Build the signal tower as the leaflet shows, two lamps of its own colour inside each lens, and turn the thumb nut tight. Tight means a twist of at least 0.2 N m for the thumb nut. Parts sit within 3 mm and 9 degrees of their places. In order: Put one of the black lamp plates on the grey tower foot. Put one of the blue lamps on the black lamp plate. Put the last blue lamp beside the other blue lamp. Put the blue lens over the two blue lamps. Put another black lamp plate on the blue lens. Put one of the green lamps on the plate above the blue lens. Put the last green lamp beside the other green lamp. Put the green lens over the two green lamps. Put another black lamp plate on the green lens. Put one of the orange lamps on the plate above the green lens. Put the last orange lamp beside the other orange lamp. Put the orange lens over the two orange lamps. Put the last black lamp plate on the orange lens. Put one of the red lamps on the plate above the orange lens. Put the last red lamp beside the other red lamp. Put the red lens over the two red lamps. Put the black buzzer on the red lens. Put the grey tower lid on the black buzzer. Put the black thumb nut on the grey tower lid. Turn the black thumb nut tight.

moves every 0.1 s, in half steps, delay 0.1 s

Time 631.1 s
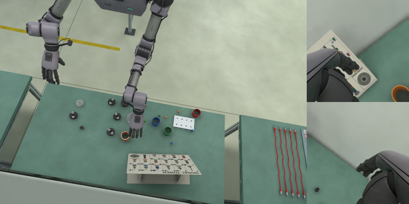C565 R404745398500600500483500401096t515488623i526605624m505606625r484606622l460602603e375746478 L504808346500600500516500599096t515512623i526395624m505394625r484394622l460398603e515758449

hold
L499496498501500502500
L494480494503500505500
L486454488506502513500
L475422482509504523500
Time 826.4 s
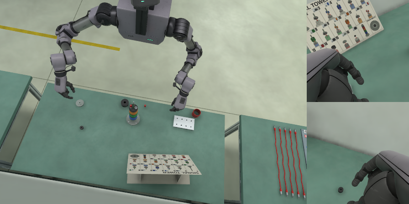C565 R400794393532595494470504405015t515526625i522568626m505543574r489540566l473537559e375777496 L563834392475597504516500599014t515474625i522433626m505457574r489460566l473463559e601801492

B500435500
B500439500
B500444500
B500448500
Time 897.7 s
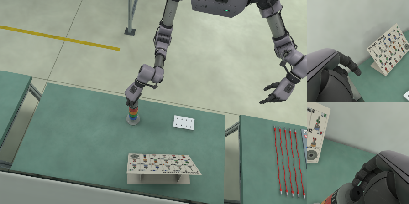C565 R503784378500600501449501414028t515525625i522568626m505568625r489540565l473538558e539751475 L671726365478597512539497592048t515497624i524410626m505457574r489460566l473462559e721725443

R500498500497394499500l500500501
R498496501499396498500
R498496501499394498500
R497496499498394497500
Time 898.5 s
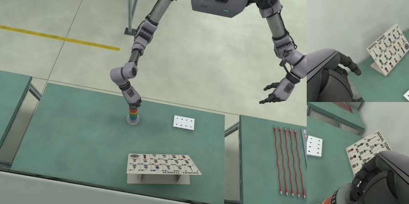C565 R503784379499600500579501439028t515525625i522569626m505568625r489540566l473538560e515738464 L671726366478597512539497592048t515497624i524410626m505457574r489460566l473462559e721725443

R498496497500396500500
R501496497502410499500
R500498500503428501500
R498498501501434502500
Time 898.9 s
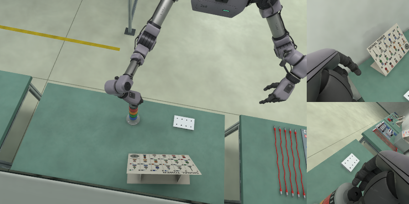C565 R503784378501600500599500513028t515525625i522569626m505568625r489540566l473538560e520720436 L671726365478597512539497592048t515497624i524410626m505457574r489460566l473462559e721725443

R500496500501454502500
hold
hold
hold
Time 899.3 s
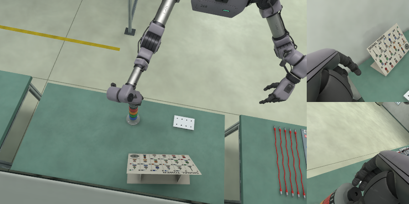C565 R502783378500600500593500538028t515525625i522569626m505568625r489540566l473538560e522711429 L671726365478597512539497592048t515497624i524410626m505457574r489460566l473462559e721725443

R500498500500502500500t500502500i500498500
R500498500500508500500t500505500i499495500m500497501
R500500500500514500500t500506500i499494500m500496501
R500502500500522500500t500501499m500495500
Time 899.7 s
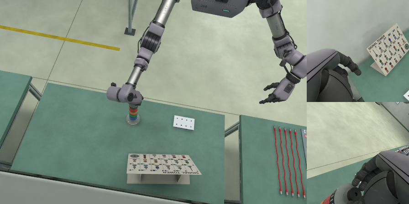C565 R502783378500600500594500534025t515526625i522566626m505566626r489540566l473538560e521715431 L671726365478597512539497592048t515497624i524410626m505457574r489460566l473462559e721725443

R500502500500546500500t501505498i500498499m500499499
R501502502500572500500t501510497i500497498m500499498r500500498l500500498
R501502502499588498500t501515497i500494498m500497498r500500497
R503500501499598498500t502521494i499491497m500492497r500500497l500500497
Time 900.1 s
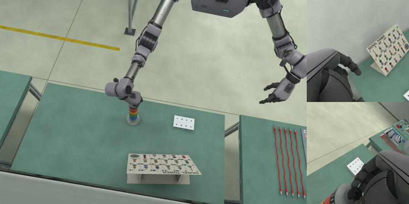C565 R502783378499600501600501494019t514529624i522563625m505564624r489540565l473538559e517729447 L671726365478597512539497592048t515497624i524410626m505457574r489460566l473462559e721725443

R503500501499602498500t504528489i499486495m500488495r500500497
R504500500498604497500t504526490m500489495r500500497l500500498
R503500498496604498500t505524491i499487496r500500497l500500498
R503500498497604499500t505523492i499488496m500490496r500501497l500500498
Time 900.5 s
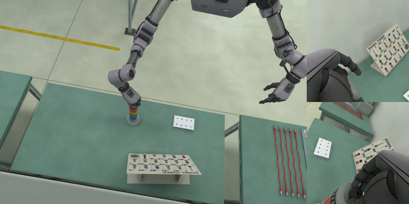C565 R502783378500600501569501428017t513531624i522562625m505563624r489540561l473538556e516741469 L671726365477597512539497592048t515497624i524410626m505457574r489460566l473462559e721725443

R503500498498604501500t505521493i499489497r500501497l500500498
R502500499498604501500t505519494i499491497m500492497l500501498
R502500499498604501500t504516495m500493497r500501498l500501498
R501500497500606500500t504514496i499492498m500494498l500501498
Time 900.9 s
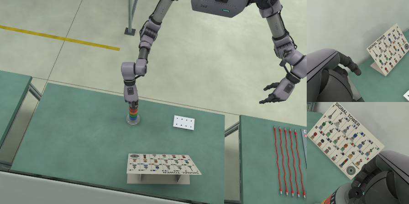C565 R503783378500600501509501400017t514531624i522562625m505564624r488541558l473538553e525748477 L671726365478597512539497592048t515497624i524410626m505457574r489460566l473462559e721725443

R501500497500604500500t503513497r500501499
R501500497501606502500t503512497i499492498r500501499l500501499
R502502499502604503500
R502502499502604503500t502511497i499493498m500495498
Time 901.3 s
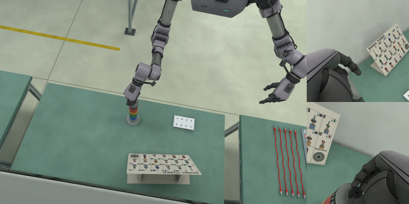C565 R503783378502600500429501430018t515530624i522563625m505564625r488543556l472540551e547751469 L671726365478597512539497592048t515497624i524410626m505457574r489460566l473462559e721725443

R502502499501604502500t502510497i500494498
R502502499501604502500t502509497
R502502499503604501500t502509498
R502500499503606501500t502511497i499493498
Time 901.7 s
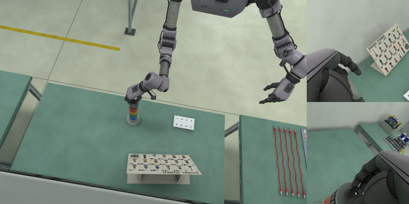C565 R502783378501600499400501498018t515530624i522563625m505564624r488543556l472540551e552744454 L671726365478597512539497592048t515497624i524410626m505457574r489460566l473462559e721725443

R500500500503606501500t502515495i499490497m500493497
R500500500503606501500t502516495
R500500500504606500500
R500500500503604498500t502516495i499490497m500492497
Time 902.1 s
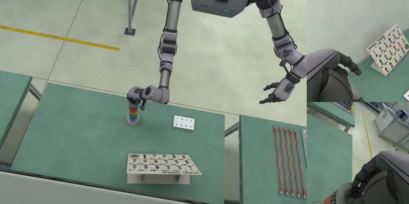C565 R502784378500600499428500569017t515531624i522563625m505563624r488543556l472540551e547729435 L671726365478597512539497592048t515497624i524410626m505457574r489460566l473462559e721725444

R501498502502576499500
R502498503502538499500
hold
hold
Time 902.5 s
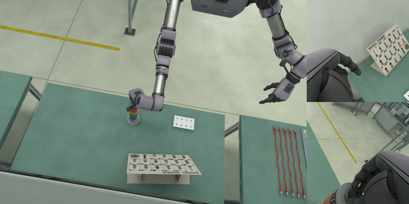C565 R502783378499600500465500594017t515531624i522563625m505563624r488543556l472540551e543719427 L671726365478597512539497592048t515497624i524410626m505457574r489460566l473462559e721725443

Rt501515495i499491497m500494497
R501500502502496499500t500507498i500496499m500497499
R501500502500490500500t500501500i500501500m500500501
R502500499500486500500t501500500m500501500
